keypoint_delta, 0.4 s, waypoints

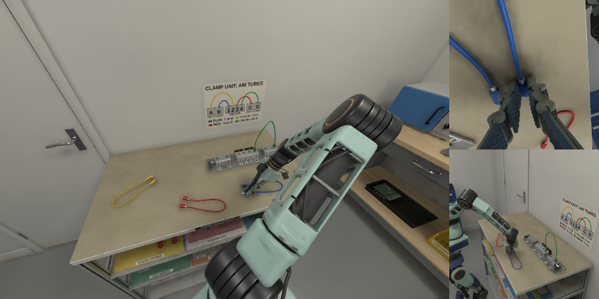R 121 657 501, -49 87 -7, 13 0 -99, 13. Base. Head -40 39. Camera 1554, 0 63 78, 100 0 0

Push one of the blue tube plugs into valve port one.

R500476500502501488498501513 B500500500
